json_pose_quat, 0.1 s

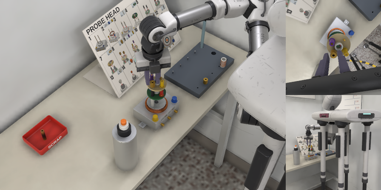R 598 66 195, 0 0 -100, -55 -83 0, 23. Base. Camera -97 766 1258, 48 -45 -76, -70 -72 -1
{"arm": {"position": [0.598, 0.066, 0.195], "rotation": [0.000, -0.958, 0.287, 0.001], "gripper": 0.023}, "base": [0.000, 0.000, 0.000]}

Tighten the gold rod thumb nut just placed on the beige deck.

{"arm": {"rotation": [0.000, -0.999, 0.038, 0.001]}}
